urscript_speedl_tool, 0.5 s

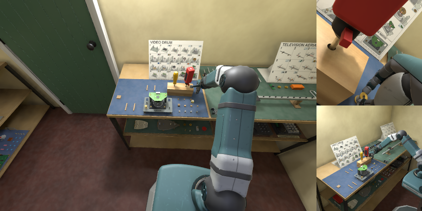R 297 702 669, 0 100 3, 19 -3 98, 3, tips 15 32 124, 16 58 125, 7 44 64. Base. Head 10 53. Camera 729, 0 80 60, 100 0 0

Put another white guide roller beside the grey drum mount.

speedl(in_tool([0.009, -0.064, -0.060, 0.00, 0.00, -0.02]), a=5)
rq_move(255)
set_thumb([0.000, 0.000, 0.000])
set_index([0.000, 0.000, 0.000])
set_middle([0.000, 0.002, -0.001])
set_base([0.000, 0.000, 0.000])
set_head([0.00, 0.00])
